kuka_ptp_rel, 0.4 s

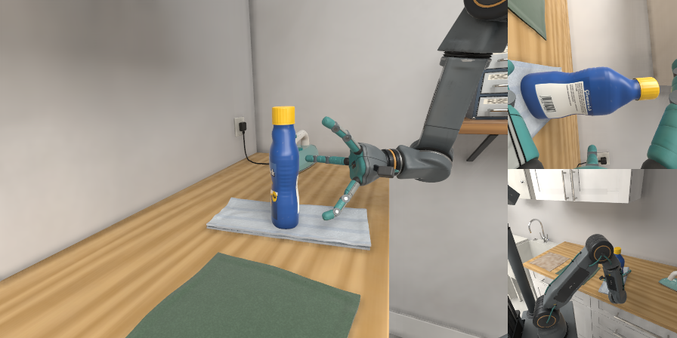R joints 0 37 132 -39 -105 80, 501 242 144, 30 95 1, 55 -18 82, 142, tips 0 -108 127, 96 55 128, -96 55 128. Torso joints 499. Camera 29 522 304, 92 -28 -28, -31 -95 -6

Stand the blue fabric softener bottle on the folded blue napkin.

PTP_REL {A1 5.35, A2 -3.41, A3 1.39, A4 -4.85, A5 -0.95, A6 2.71}
